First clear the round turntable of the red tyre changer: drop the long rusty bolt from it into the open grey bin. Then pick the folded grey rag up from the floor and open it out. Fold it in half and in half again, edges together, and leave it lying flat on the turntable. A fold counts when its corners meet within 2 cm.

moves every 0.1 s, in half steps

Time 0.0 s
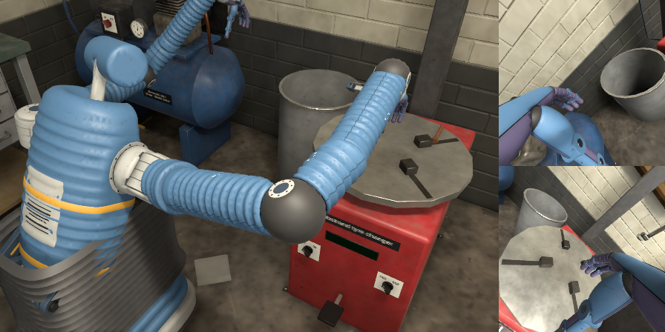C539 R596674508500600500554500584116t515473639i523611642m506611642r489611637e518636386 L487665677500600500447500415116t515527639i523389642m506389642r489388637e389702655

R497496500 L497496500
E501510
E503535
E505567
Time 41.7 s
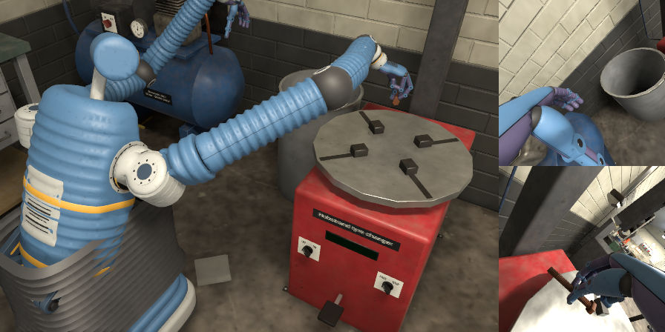C539 R635702607522598496596478482011t516530644i524556642m506555642r491536558e552637500 L487665677500600500447500415116t515527639i523389642m506389642r489388637e389701655

R458502552503478493500
R458502552501478492500
R460500551501476492500e501510513
R461502549502476494500e510526506
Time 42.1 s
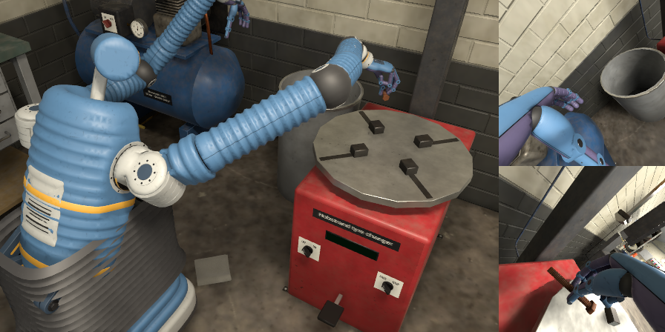C539 R626703618528596500596472498011t516530644i524556642m506555642r491536558e551636501 L486665677500600500447500415116t515527639i523389642m506389642r489388637e389701655

R461504549502478494500m500496499e510528508
R459498548503478493500
R456500551501476492500
R460500551503476493500
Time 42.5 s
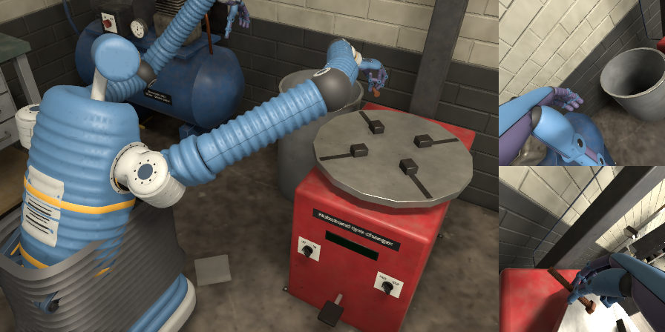C539 R619705629532595506594468513011t516530644i524556642m507555643r491536558e552639503 L487665677500600500447500415116t515527639i523389642m506389642r489388637e389702655

R460502551502478494500
R461502549500478494500e506522517
R460502551501478492500e511536515
R461504549503478493500e507530516
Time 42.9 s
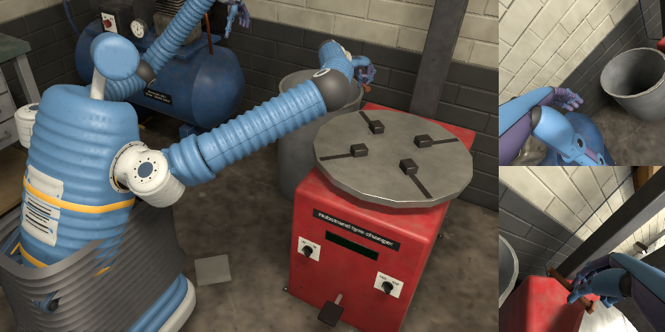C539 R611706640535593512589463528011t516530644i524556642m507555643r491536558e552642505 L487665677500600500447500415116t515527639i523389642m506389642r489388637e389701655

R458510550503476493500
R460508551503476493500
R460500551503476493500
R460506551500478494500e502528527
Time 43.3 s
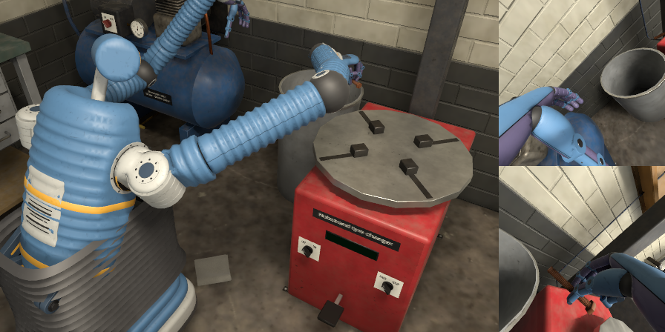C539 R603708651537591520581458542011t516530644i524556642m507555643r491536558e552644509 L486664676500600500447500415116t515527639i523389642m506389642r489388637e390701655

R464516552502478494500e509546525
R466520553504478495500e507542526
R466514553503478497500e499526530
R461512553503480497500
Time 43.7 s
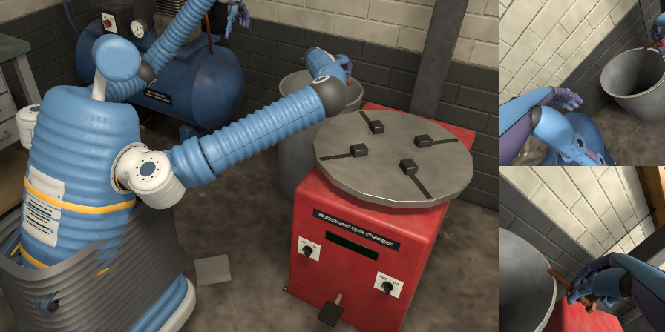C539 R596713662536590526572455553011t516530644i524556642m507555643r491536558e553651514 L487665677500600500447500415116t515527639i523389642m506389642r489388637e390701655

R461518553503480497500
R461524553503478497500
R463520554503478497500
R465518555503480497500
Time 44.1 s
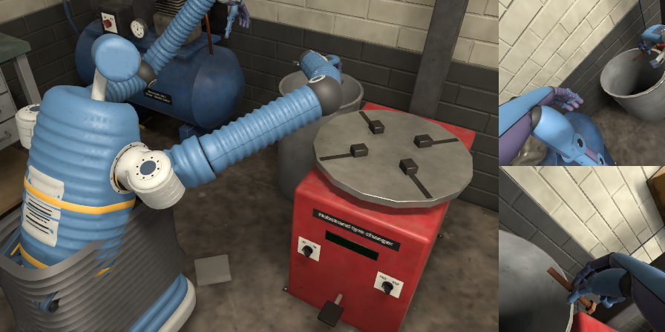C539 R588718674533588533562453563011t516530644i524556642m507555643r491536558e551654521 L487665677500600500447499415116t515527639i523389642m506389642r489388637e390702655

R465518555503480497500
R465520555503480497500e493534538
R470520548503482499500e498550532
R476516538503484499500e503556525
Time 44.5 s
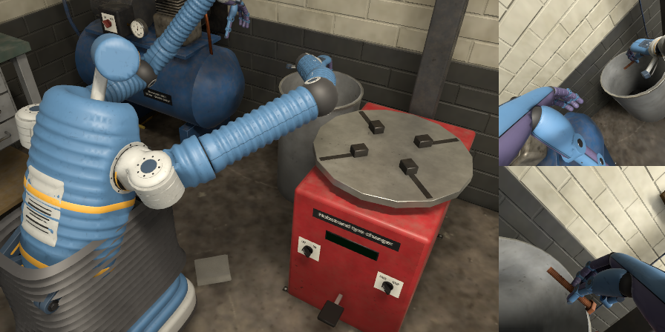C539 R581723686530587538552451570011t516530644i524556642m507555643r491536558e549660528 L487665677500600500447500415116t515527639i523389642m506389642r489388637e389701655

R483510527503488499500e504552517
R488506519503492499500e504544512
R494504510503496499500
hold
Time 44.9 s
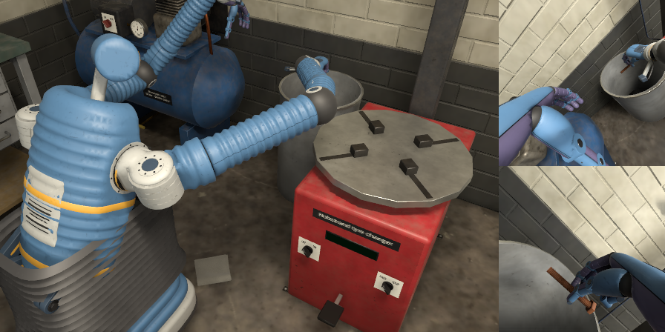C539 R578727690528587541548451573011t516530644i524556642m507555643r491536558e550668530 L487666677499600500447499415116t515527639i523389642m506389642r489388637e390702655

hold
hold
hold
R498498499
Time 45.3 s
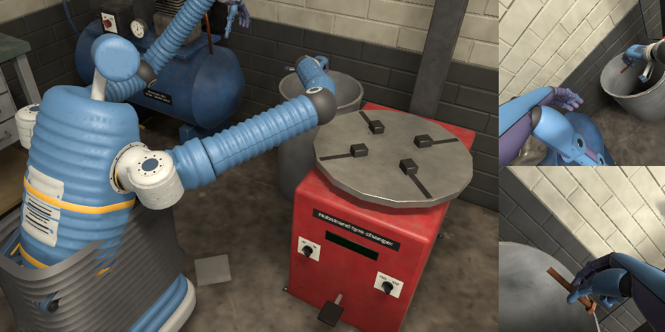C539 R578726690528587542547450572011t516530644i524556642m507555643r491536558e550668530 L486665677500600500447499415116t515527639i523389642m506389642r489388637e390702655

hold
hold
R500494500
hold
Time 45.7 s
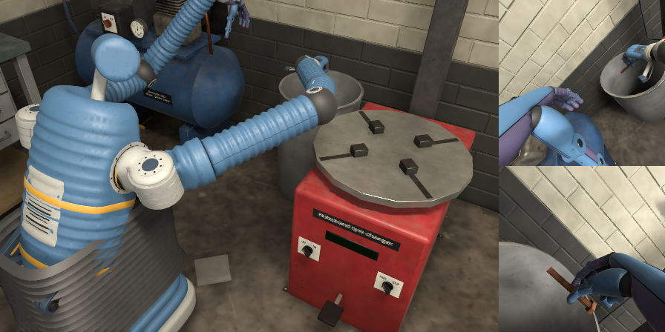C539 R578726690528587542547450572011t516530644i524556642m507555643r491536558e550668530 L487665676500600500447500415116t515527639i523389642m506389642r489388637e390701655

R498496499
hold
hold
Rt501505500i499498499m500498499
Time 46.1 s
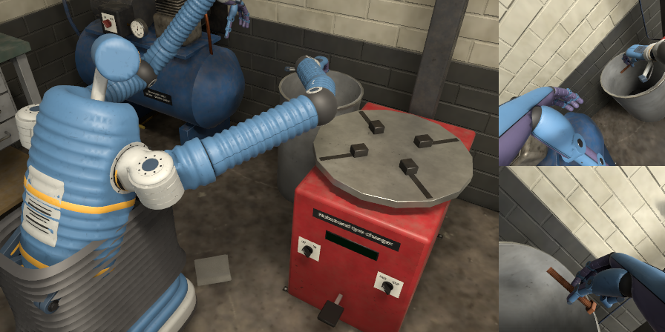C539 R579726690528587542547450572011t516530644i524556642m507555643r491536558e550668530 L487665677500600500447500415116t515527639i523389642m506389642r489388637e390701655

Rt500499500i500499500m500499500
Ri500501500m500501500
hold
Rt500496500i500504500m500504500r500498504
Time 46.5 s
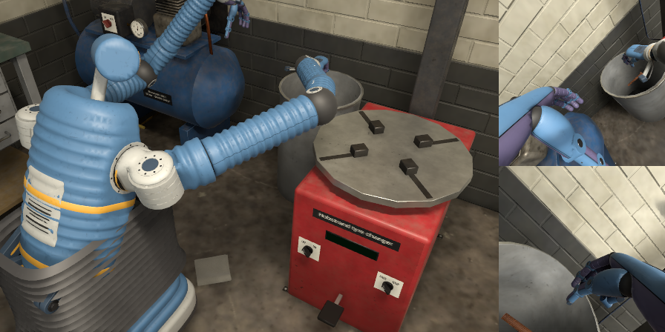C539 R578726690528586542547450572013t516529644i524557642m507556643r491536558e550668530 L487665676500600500447500415116t515527639i523389642m506389642r489388637e390701655

Rt499493500i500507500m500506499r500498506
Rt499489500i500509500m500509499r500498506
Rt499488500i500511500m500510500r500499507
Rt500488499i500511500m500511500r500498506
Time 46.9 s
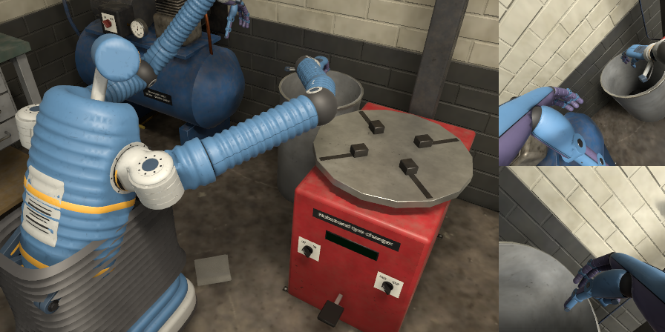C539 R579726690528587542547450572036t515517644i524568642m507567642r491533566e550668530 L487665677500600500447500415116t515527639i523389642m506389642r489388637e390702655

Rt500488499i500511500m500511500r500498505
Rt500488499i500511500m500511500r500499503
Rt500487498i500511500m500511500
Rt500490499i500508500m500508500
